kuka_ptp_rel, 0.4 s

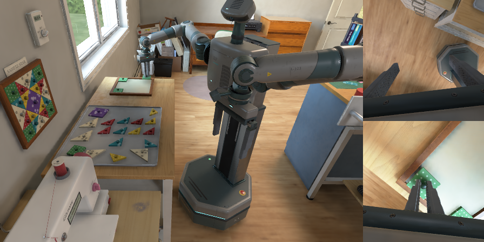R joints 77 113 -91 109 -90 76 -100, 263 -702 906, 0 0 -100, 99 11 0, 14. L joints -14 119 20 120 117 -80 36, 440 434 1119, 0 0 -100, 0 -100 0, 128. Torso joints 700. Base. Camera 897 840 1594, -45 -70 -56, -86 51 5

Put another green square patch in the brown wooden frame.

R: PTP_REL {A1 -0.15, A2 0.11, A3 -0.13, A4 -0.31, A5 0.08, A6 -0.28, A7 -0.45}
R: GRIP(7.3)
